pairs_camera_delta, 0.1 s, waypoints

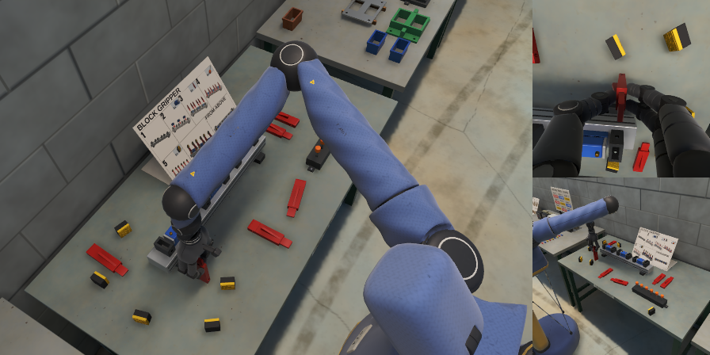R -201 259 1352, 0 57 82, -48 72 -50, 12, tips 0 -19 176, 15 16 178, -15 16 178. Base. Camera 1379, 0 -57 -82

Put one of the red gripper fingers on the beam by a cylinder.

position x=+0 y=+0 z=+0 rotation rx=+0.2 ry=+0.4 rz=+0.8 grip=-12 thumb thumb_x=+0 thumb_y=+28 thumb_z=-14 index index_x=+0 index_y=-21 index_z=-9 middle middle_x=+0 middle_y=-21 middle_z=-9 | base forward=+0 left=+0 turn_left=+0.0
